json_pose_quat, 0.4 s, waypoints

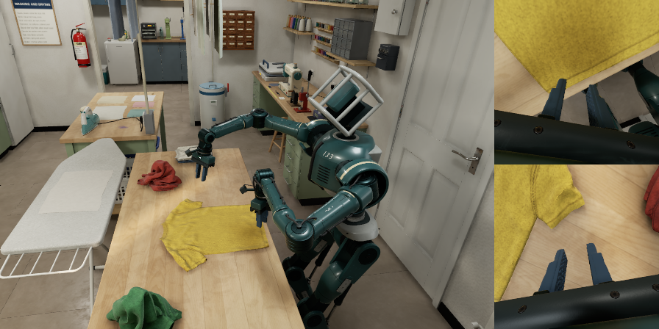R 599 -273 993, 17 7 -98, 65 -76 6, 30. L 370 71 960, 0 0 -100, -70 -71 0, 30. Base. Camera 639 1154 1790, -16 -88 -46, -99 17 2
{"right": {"position": [0.599, -0.273, 0.993], "rotation": [0.004, -0.934, -0.346, -0.090], "gripper": 0.030}, "left": {"position": [0.370, 0.071, 0.960], "rotation": [0.002, -0.925, 0.379, 0.001], "gripper": 0.030}, "base": [0.000, 0.000, 0.000]}

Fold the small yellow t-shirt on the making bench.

{"right": {"position": [0.629, -0.293, 0.995], "rotation": [0.001, -0.934, -0.344, -0.094]}, "left": {"position": [0.367, 0.067, 0.960], "rotation": [-0.001, -0.925, 0.379, -0.002]}}
